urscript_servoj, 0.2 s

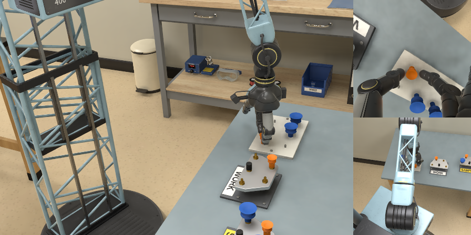R joints -25 71 4 96 -17 14 -98, 617 300 899, 0 0 -100, -77 64 0, 32, tips 0 -29 176, 30 125 157, 0 27 178, -30 125 157. Torso joints 853. Camera 1327 -689 1709, -64 57 -52, 70 71 -8
servoj([-0.4345, 1.2408, 0.0735, 1.6721, -0.2935, 0.2435, -1.7033])
rq_move(201)
set_thumb([0.000, -0.029, 0.176])
set_index([0.030, 0.125, 0.157])
set_middle([0.000, 0.027, 0.178])
set_ring([-0.030, 0.125, 0.157])
set_torso([0.853])

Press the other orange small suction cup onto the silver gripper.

servoj([-0.4354, 1.2486, 0.0728, 1.6664, -0.2947, 0.2410, -1.7023])
rq_move(200)
